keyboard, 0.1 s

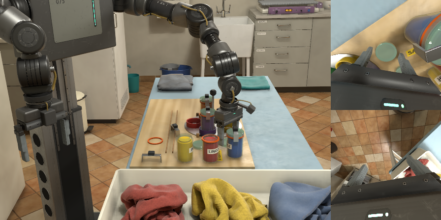R -326 455 933, 0 100 0, 68 0 74, 110. L 209 638 1337, 0 100 0, -72 0 -69, 73. Base. Camera 1522, -1 36 93, 100 4 0

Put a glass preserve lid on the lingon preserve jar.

L> f1
